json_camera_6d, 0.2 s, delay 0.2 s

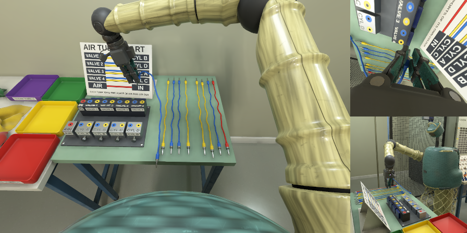R -186 -175 720, 22 63 74, -1 -76 65, 12. Camera 1450, 0 -65 -76
{"arm": {"position": [-0.186, -0.175, 0.720], "rotation": [-0.976, 0.151, 0.159, -0.012, -0.759, 0.650], "gripper": 0.012}}

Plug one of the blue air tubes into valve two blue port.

{"arm": {"position": [-0.193, -0.171, 0.714], "rotation": [-0.965, 0.212, 0.156, -0.061, -0.757, 0.650], "gripper": 0.000}}
